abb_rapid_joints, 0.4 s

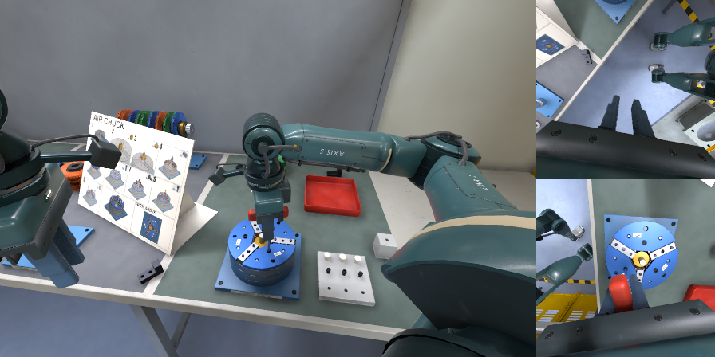R joints 72 62 -68 120 -94 102 -6, 385 -267 149, -2 -3 -100, 88 -48 0, 17. L joints 123 19 -107 101 -60 80 -31, 399 31 260, 0 0 -100, -96 27 0, 22. Torso joints 425. Base. Head -37 34. Camera 99 -53 521, 66 -50 -57, -60 -80 0
T_ROB_R: MoveAbsJ [72.2,62.1,-67.9,119.8,-94.1,101.6,-5.7], vmax, fine, tool0;
T_ROB_R: g_MoveTo 17.3;
T_ROB_L: MoveAbsJ [122.9,19.2,-106.6,101.3,-60.4,80.3,-30.6], vmax, fine, tool0;
T_ROB_L: g_MoveTo 21.9;
Set_torso [425.4];
Set_base [0.0,0.0,0.0];
Set_head [-37.1,34.5];

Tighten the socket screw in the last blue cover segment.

T_ROB_R: MoveAbsJ [70.4,62.1,-65.8,118.5,-93.7,101.7,43.8], vmax, fine, tool0;
T_ROB_R: g_MoveTo 0.5;
T_ROB_L: MoveAbsJ [122.8,19.2,-106.7,101.1,-60.4,80.3,-30.7], vmax, fine, tool0;
